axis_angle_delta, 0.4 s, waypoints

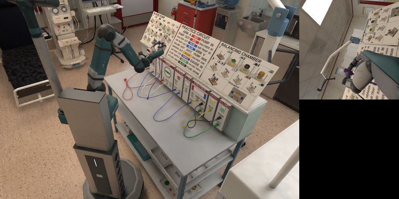R 485 -320 1406, 85 3 53, 3 -100 0, 2, tips 18 34 106, 19 56 108, 6 45 62. Base. Camera -825 -526 1978, 75 16 -64, 21 -98 0

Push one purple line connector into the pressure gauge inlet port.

position: 0.0 0.0 0.0; gripper: 0.0; thumb: 0.1 0.8 -0.4; index: 0.2 -0.9 -0.6; middle: 0.0 0.0 0.0
